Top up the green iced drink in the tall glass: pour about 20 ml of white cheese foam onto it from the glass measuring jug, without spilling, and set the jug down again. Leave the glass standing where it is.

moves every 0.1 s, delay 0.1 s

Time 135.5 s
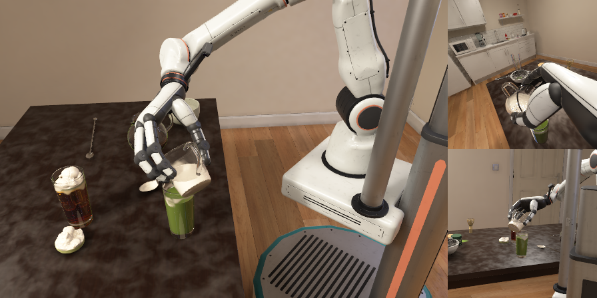C533 R483611404545567441427488432072t521519677i530610678m506614678r482606672l461609655e569529471

hold
hold
hold
hold
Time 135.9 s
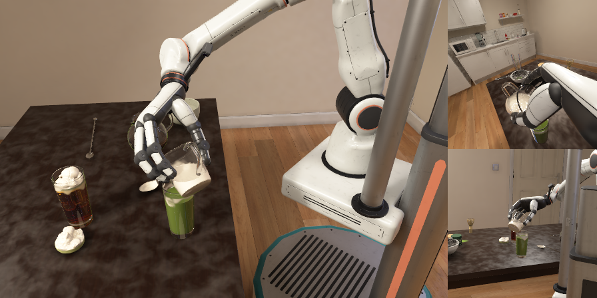C533 R483611404545567441427488432072t521519677i530610678m506614678r482606672l461609655e569529471

hold
hold
hold
hold
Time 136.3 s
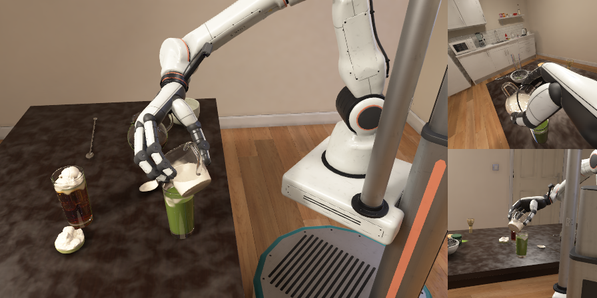C533 R483611404545567441427488432072t521519677i530610678m506614678r482606672l461609655e569529471

hold
hold
hold
hold
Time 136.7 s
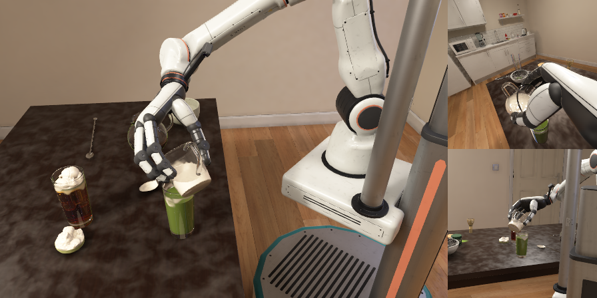C533 R483611404545567441427488432072t521519677i530610678m506614678r482606672l461609655e569529471

hold
hold
hold
R500499501498500498500
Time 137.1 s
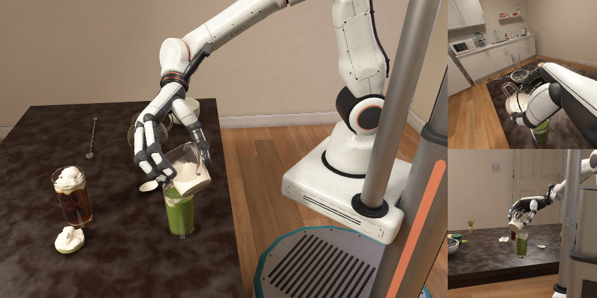C533 R483611404545567441427488432072t521519677i530610678m506614678r482606672l461609655e569529471

R499499502495500496500
R499499504492500494500
R499499505490500492500
R498500506488500491500
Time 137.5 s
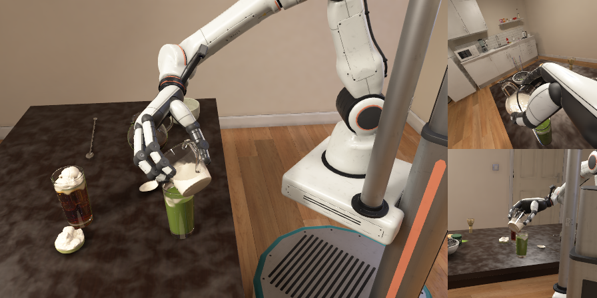C533 R482611405550557434426488433072t521519677i530610678m506614678r482606672l461609655e563531472

R498501506487500490500t503545490i500475495m500482497r500495499l500497500
R498501507487500489500
R498501507488500490500
R498502506489499491500
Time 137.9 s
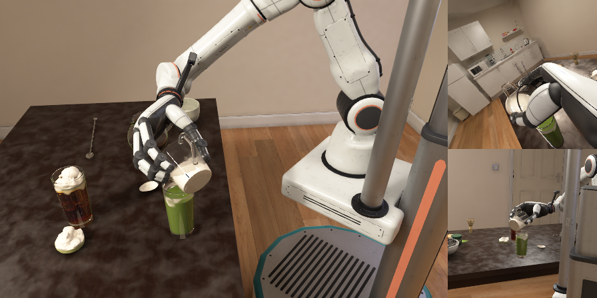C533 R482611407556538426425487436072t522518677i530610678m505613678r482606672l461607655e555535474

R498502505491499492500
R498502504493500494500
R498500503494500496500
R499499502495500496500
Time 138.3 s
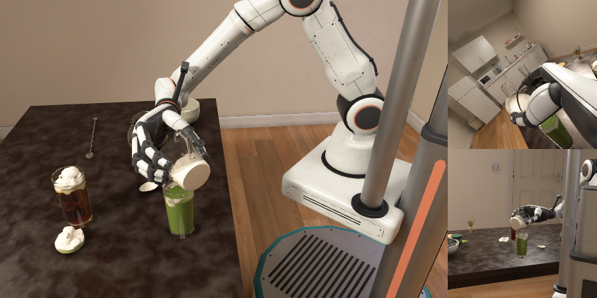C533 R481611408560523423424486437072t522518677i531610678m505613678r482606672l461607655e547540475

R500499502496500496500
R500498502496500497500
R500498502497500498500
R500499502497500498500
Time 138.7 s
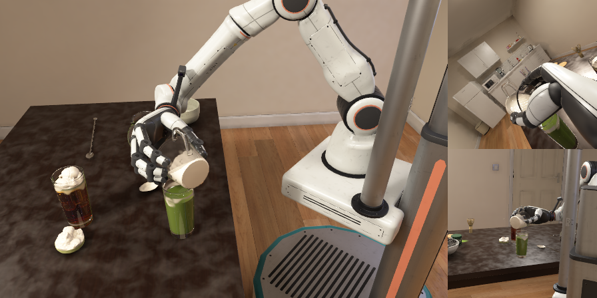C533 R480611409561514422423486438072t522518677i531610678m505613678r482606672l461607655e544542476

R501499502498500498500
R501499501
hold
R501498500499500500500
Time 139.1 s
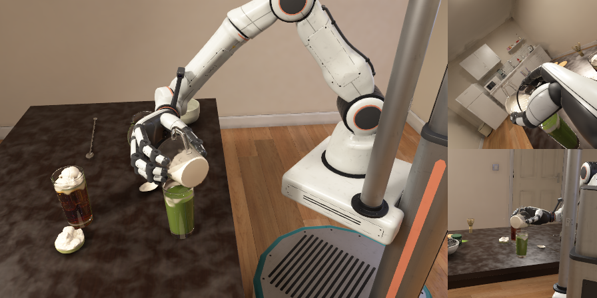C533 R480611409561512422423487438072t522518677i531610678m505613678r482606672l461607655e543543476

hold
hold
hold
hold
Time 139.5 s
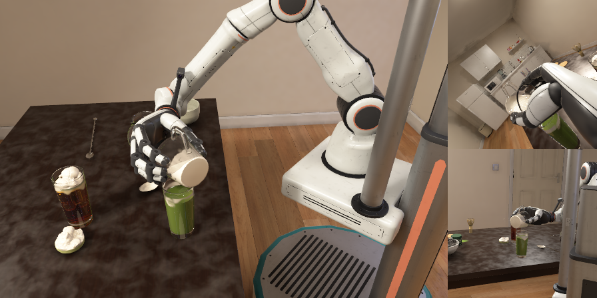C533 R480610409561511421423486438072t522518677i531610678m505613678r482606672l461607655e543543476

hold
hold
hold
hold
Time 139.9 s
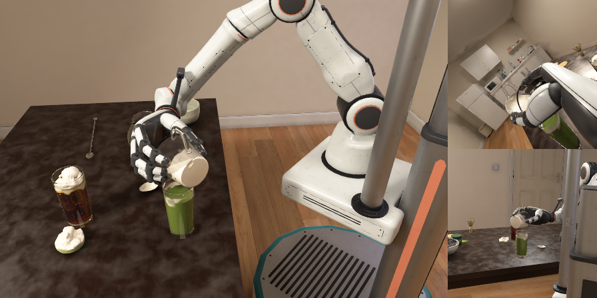C533 R480610409561511421423486438072t522518677i531610678m505613678r482606672l461607655e543543476

hold
hold
hold
hold
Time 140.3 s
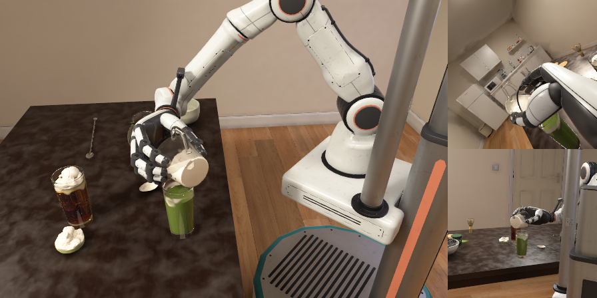C533 R480610409561511421423486438072t522518677i531610678m505613678r482606672l461607655e543543476

R501499501499500499500
R500499502498500498500
hold
R501498501
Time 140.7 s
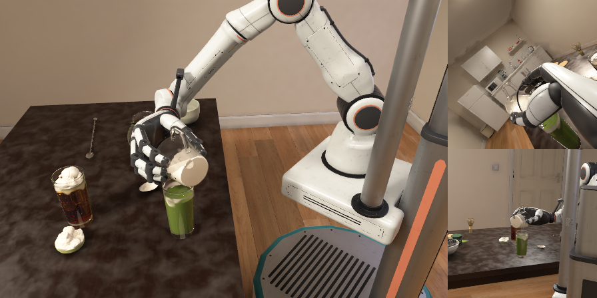C533 R479611410561509421422487438072t522518677i531610678m505613678r482606672l461607655e542544476

hold
hold
R501499501498500499500
R500499501497500498500
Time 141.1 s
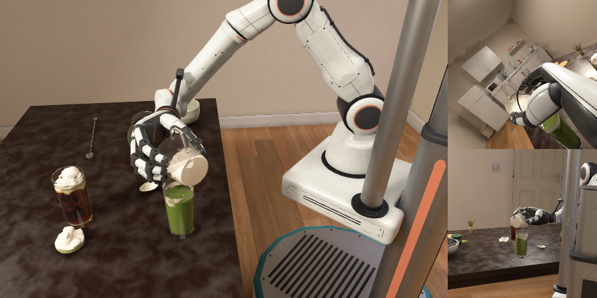C533 R479610410561508421422486438072t522518677i531610678m505613678r482606672l461607655e541544476

hold
hold
hold
R501498501499500499500
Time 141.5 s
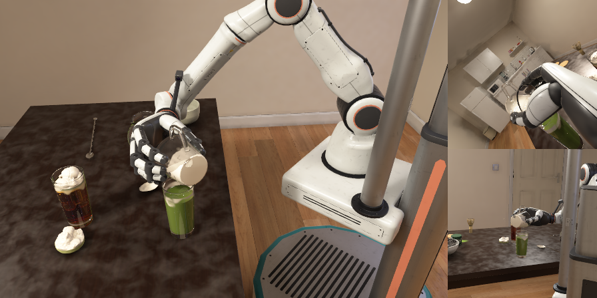C533 R479610410561506421422486439072t522518677i531610678m505613678r482606672l461607655e541545476

R500498502498500498500
R500499501498500499500
hold
hold
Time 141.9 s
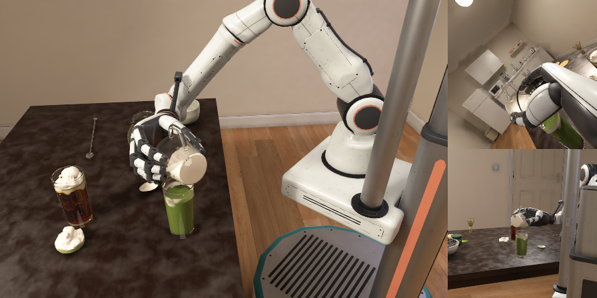C533 R479610410561503421422486439072t522518677i531610678m505613678r482606672l461607655e540546476

hold
R501498501498500499500
R500498502497500498500
hold
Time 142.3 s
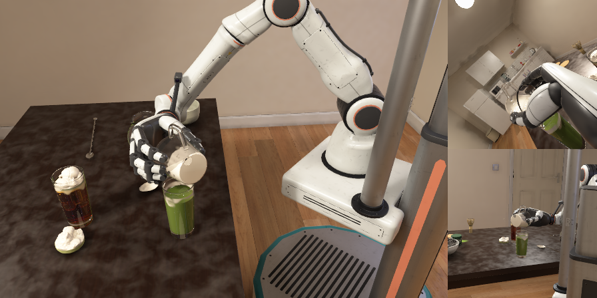C533 R479610410561501421422486439072t522518677i531610678m505613678r482606672l461607655e539546476

Rl500498500
hold
hold
hold
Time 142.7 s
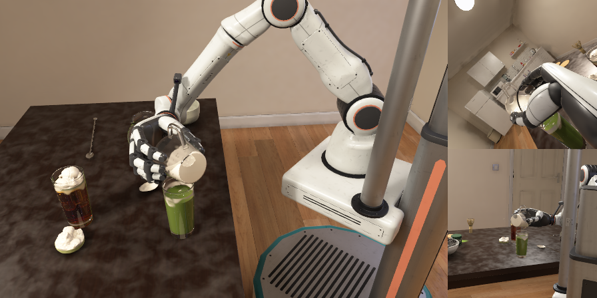C533 R478610411561500421422486439072t522518677i531610678m505613678r482606672l461605655e539546476

hold
hold
hold
hold
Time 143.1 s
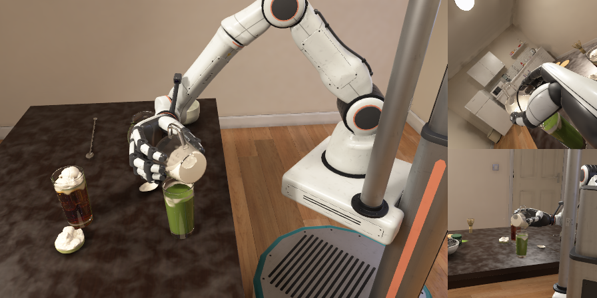C533 R478610411561500421422486439072t522518677i531610678m505613678r482606672l461605655e539546476

hold
hold
hold
hold
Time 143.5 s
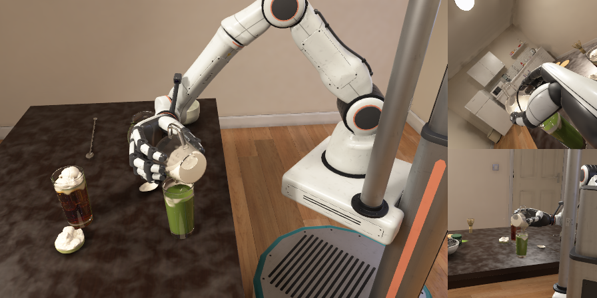C533 R478610411561500421422486439072t522518677i531610678m505613678r482606672l461605655e539546476

hold
hold
hold
hold
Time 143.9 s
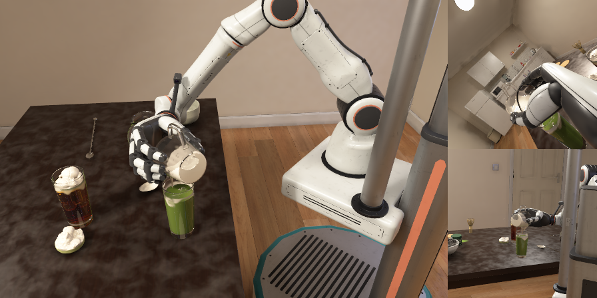C533 R478610411561500421422486439072t522518677i531610678m505613678r482606672l461605655e539546476

hold
R503499498504500503500
R506498495509500507500
R508497493512500510500
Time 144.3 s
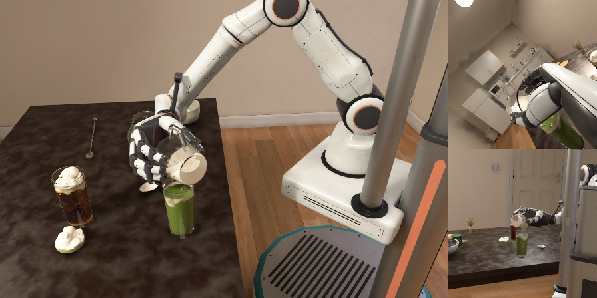C533 R479610410561506421422486439072t522518677i531610678m505613678r482606672l461605655e539546476

R508498493513500511500
R507499493514500511500
R506499493514500511500
R506497494514500511500
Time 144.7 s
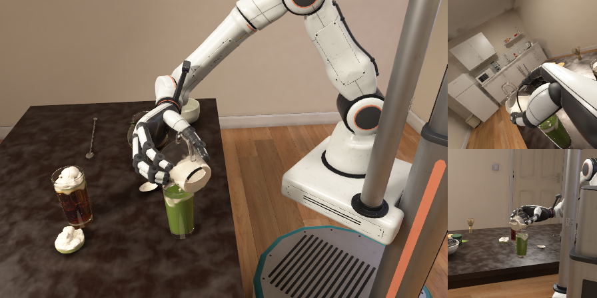C533 R482612407558534426425487435072t522518677i531609678m505613678r482606672l461605655e551537474

R506495495514500511500
R506492495514500512500
R505491494513500512500
R505491495513500511500
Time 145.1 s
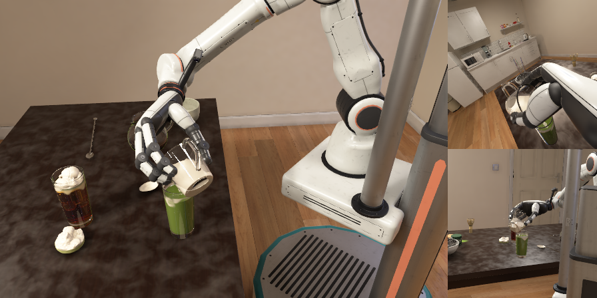C533 R483611405551555434427488433072t522518677i531609678m505613678r482606672l461605655e560532473

R505491495514500511500
R505491496514500511500
R505492496513500511500
R504493497513500512500
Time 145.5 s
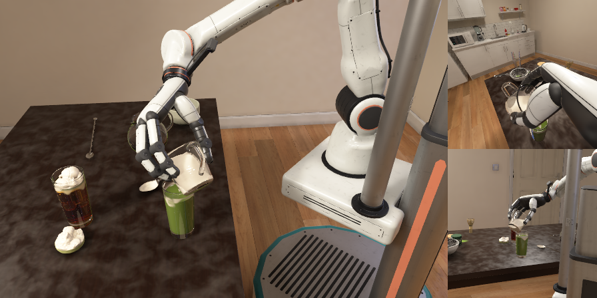C533 R484610403541574447428491431072t522518677i531609678m505613678r482606672l461605655e573528471

R504493497514500512500
R504494497514500511500
R504495497513500511500
R504497497513500511500
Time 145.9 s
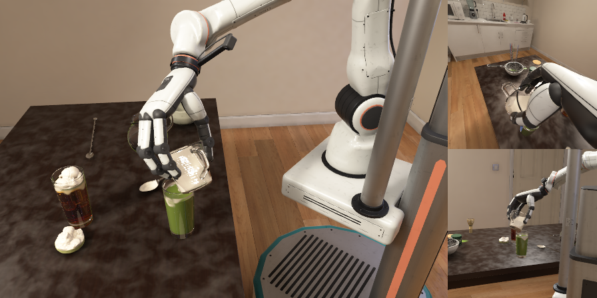C533 R485609403527589464430493429072t522518677i531610678m505613678r482606672l461605655e584526471

R504497497514500512500
R503498498514500512500
R503499498513499511500
R502500499513499511500
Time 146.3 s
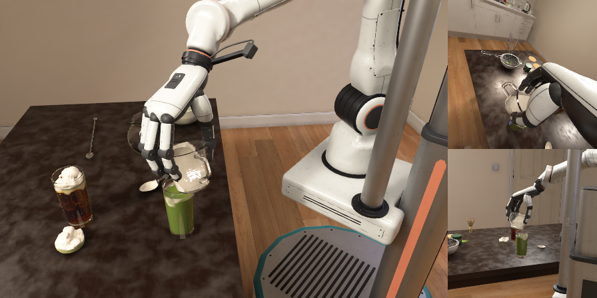C533 R485609403509599486431497428072t522518677i531610678m505613678r482606672l461605655e594525472

R502501499513500510500
R502500499511500509500
R501501500508499508500
R501501501506499506500
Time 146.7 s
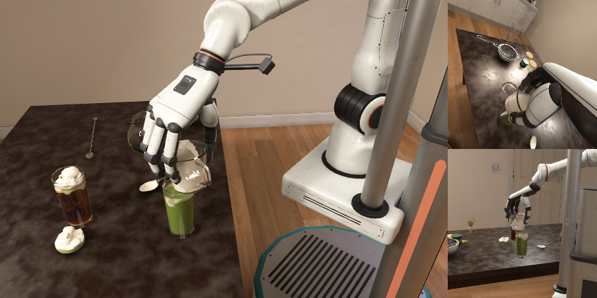C533 R485610403497600501431499428072t523518677i531610678m505613678r482606672l461605655e597525473

R501500501505500504500
hold
R501498500
hold
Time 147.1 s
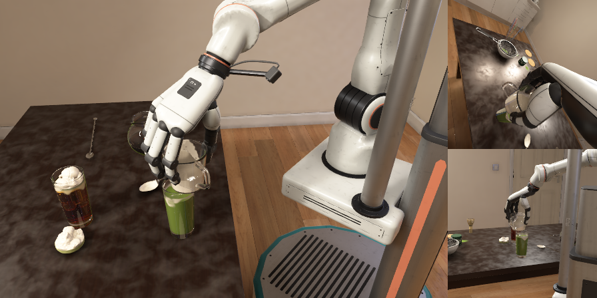C533 R484611403492599507431500427072t523518677i531610678m505613678r482606672l461605655e599525474

Rt500545489
hold
hold
hold
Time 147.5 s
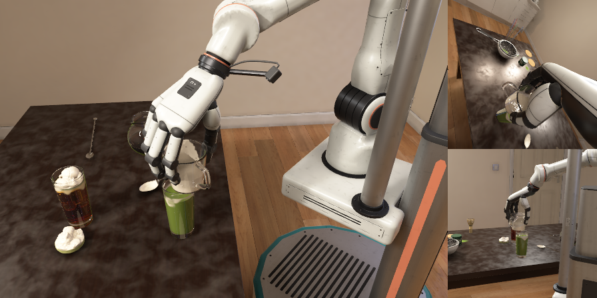C533 R485611403492599507431500427071t523519677i531610678m505613678r482606672l461605655e598525474

hold
hold
hold
hold
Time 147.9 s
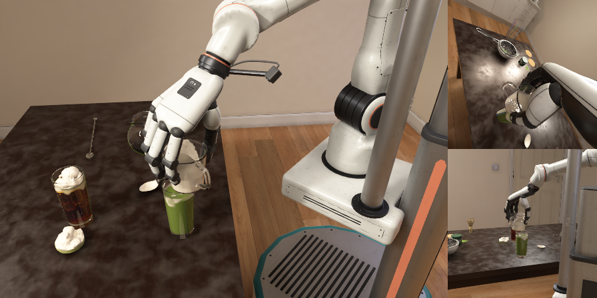C533 R485611403492599507431500427071t523519677i531610678m505613678r482606672l461605655e598525474

hold
hold
hold
hold
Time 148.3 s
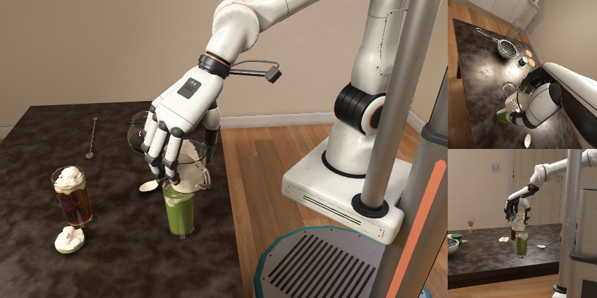C533 R485611403492599507431500427071t523519677i531610678m505613678r482606672l461605655e598525474

hold
hold
hold
Rt499545490m501482496
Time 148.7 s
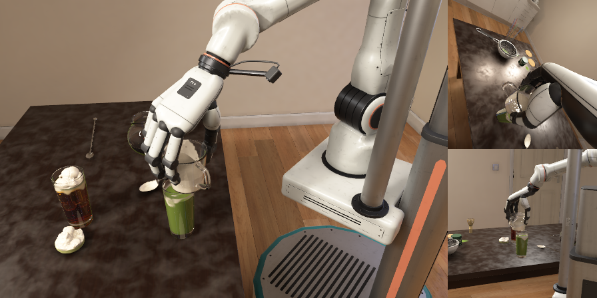C533 R485611403492599507431500427071t523519677i531610678m505613678r482606672l461605655e598525474

hold
hold
hold
hold
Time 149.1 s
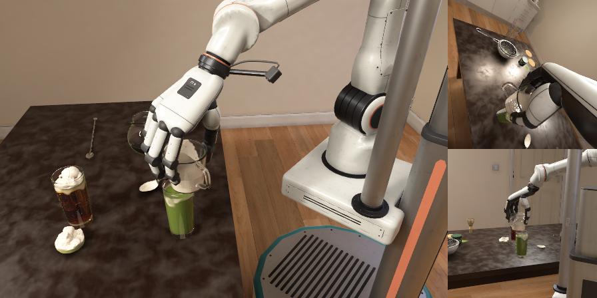C533 R485611403492599507431500427072t522519677i531610678m505613678r482606672l461605655e598525474

hold
hold
hold
hold
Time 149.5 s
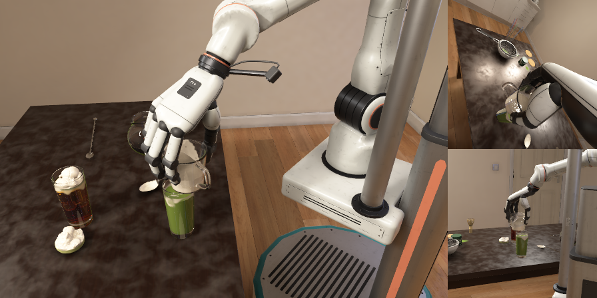C533 R485611403492599507431500427072t522519677i531610678m505613678r482606672l461605655e598525474

hold
hold
hold
hold
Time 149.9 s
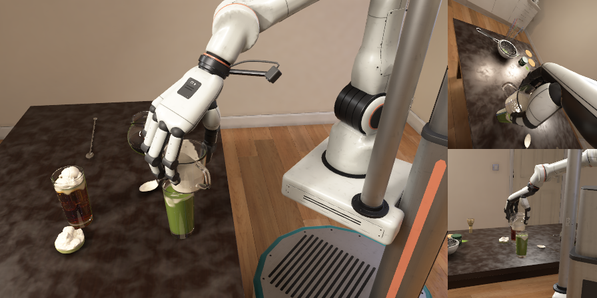C533 R485611403492599507431500427072t522519677i531610678m505613678r482606672l461605655e598525474

hold
hold
hold
hold
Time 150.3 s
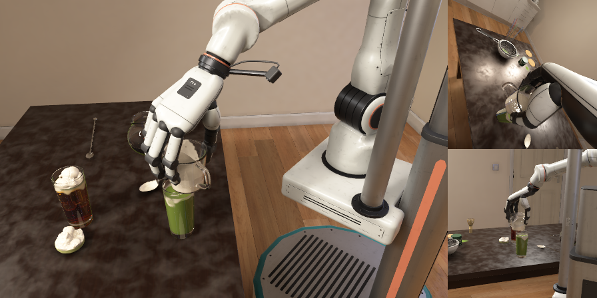C533 R485611403492599507431500427072t522519677i531610678m505613678r482606672l461605655e598525474

hold
hold
hold
hold
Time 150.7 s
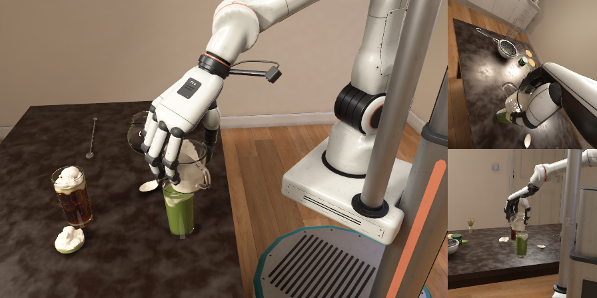C533 R485611403492599507431500427072t522519677i531610678m505613678r482606672l461605655e598525474

hold
hold
hold
hold
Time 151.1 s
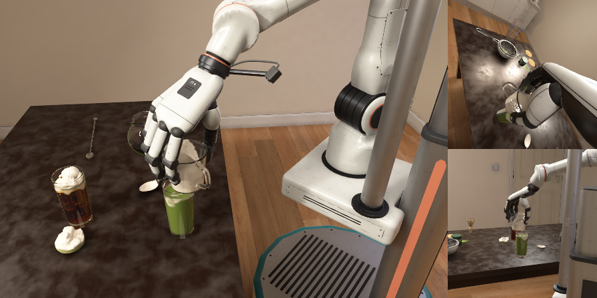C533 R485611403492599507431500427072t522519677i531610678m505613678r482606672l461605655e598525474

R502497499498501498500
R503496496496502497500
R504497492497505498500
R504497489500508500500
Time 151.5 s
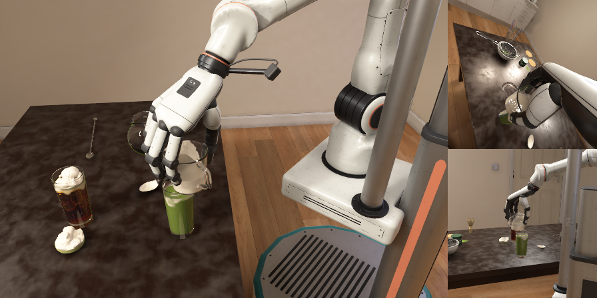C533 R485610402495600504429499429072t522519677i531609678m505613678r482606672l461605655e598525474

R504498486502510501500
R503499485502513502500
R502502483502515502500
R501504482502517501500
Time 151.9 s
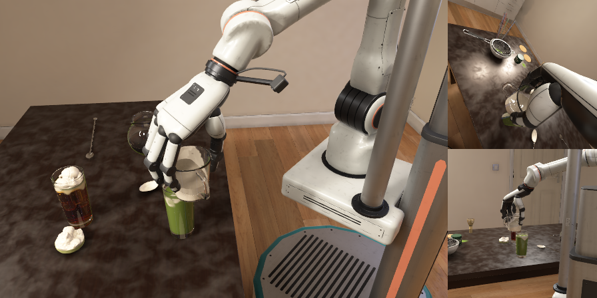C533 R487611395495600507416500445072t522519677i531609678m505613678r482606672l461605655e597525473

R499508482502518501500
R498510483502518502500
R498513484501518501500
R498516485501517500500
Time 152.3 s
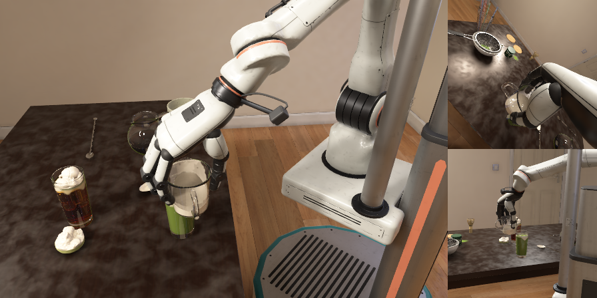C533 R486616387497599511404500471072t522518677i531609678m505613678r482606672l461605655e590525466

R498520486501516500500
R498524486501516501500
R498529488501514501500
R498531490500511500500
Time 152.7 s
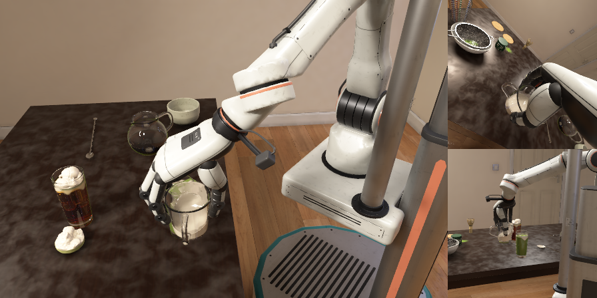C533 R485625382499599512400500492072t522519677i531609678m505613678r482606672l461605655e584527458

R499532493500508500500
R499529495500506500500
R500527497500504500500
R500524498
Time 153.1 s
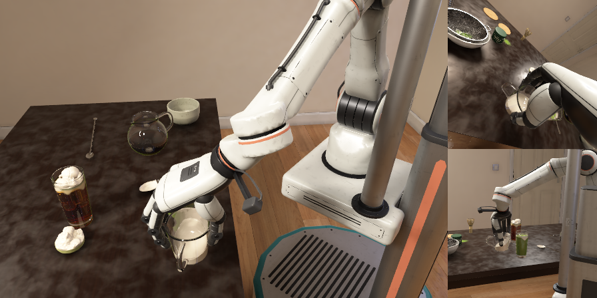C533 R485639378501599513400500504071t522519677i531609678m505613678r482606672l461605655e577530448

R501521499
R500517500
R500514501
R501511501
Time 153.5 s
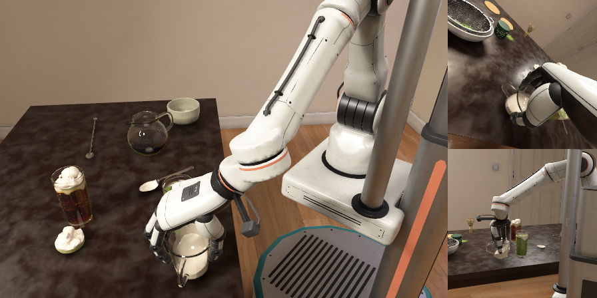C533 R485649378501599513400500505071t522519677i531609678m505613678r482606672l461605655e573533443

R501507501
R500504501
hold
hold
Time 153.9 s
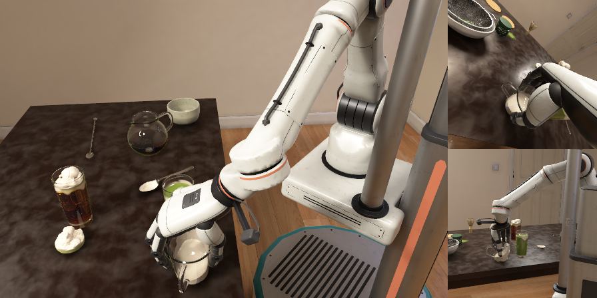C533 R485652378501599513400500504071t522519677i531609678m505613678r482606672l461605655e573534442

hold
hold
hold
R500498501
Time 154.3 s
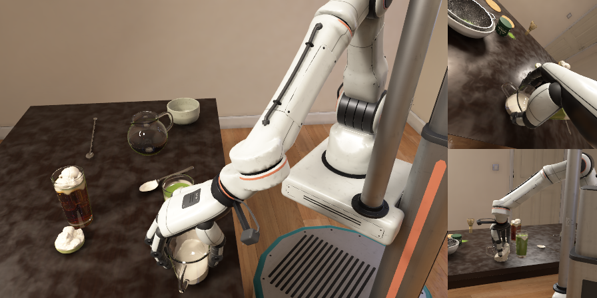C533 R485652378501599513400500504071t522519677i531609678m505613678r482606672l461605655e573534442

hold
R500498501500501500500
hold
hold
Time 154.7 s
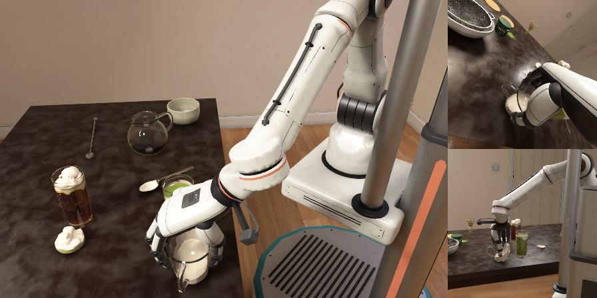C533 R485652378501599513400500505071t522519677i531609678m505613678r482606672l461605655e573534442

hold
hold
hold
R500499501t499523497i499487498m501491498r501497500
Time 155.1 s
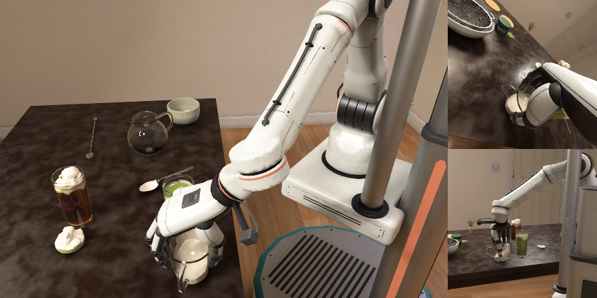C533 R485652378501599513400500505071t522519677i531609678m505613678r482606672l461605655e573534442

Rt500499500i500499500m500499500r500499500
Ri500501500m500501500r500501500l500501500
Rt500499500i500502500m500502500r500502500l500502500
Rt500500499i500503500m500503500r500503500l500503500
